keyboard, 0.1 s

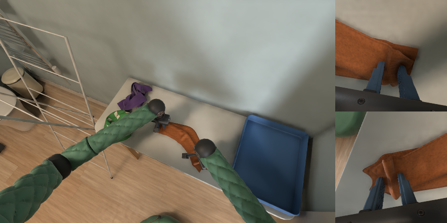R 97 935 217, 0 100 0, -30 0 95, 26. L -114 935 429, 0 100 1, -95 0 30, 26. Base. Camera 953, -7 87 49, 100 8 0

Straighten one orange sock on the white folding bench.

R> s1
